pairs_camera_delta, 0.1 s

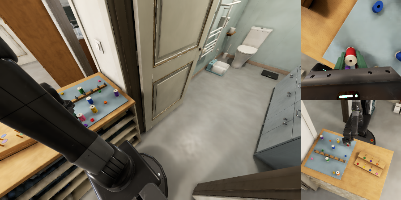R -457 121 611, 1 67 74, 5 -74 67, 29. Base. Head -45 48. Camera 576, 0 -67 -74

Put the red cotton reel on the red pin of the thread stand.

position x=-1 y=-5 z=-5 grip=-10 | base forward=+0 left=+0 turn_left=+0.0
